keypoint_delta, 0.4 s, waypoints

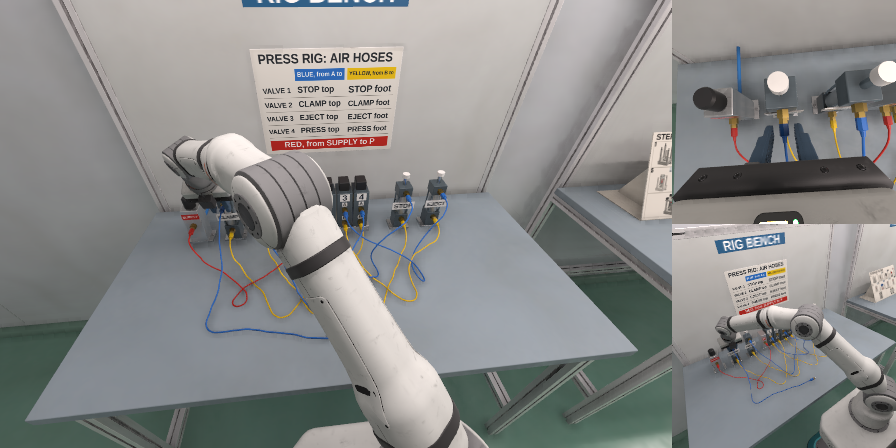R -326 471 634, -5 90 42, 99 0 11, 29. Base. Head -6 40. Camera 1431, 0 64 77, 100 0 0

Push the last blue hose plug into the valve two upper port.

R511469470505500503505500498 B500500500 E500500
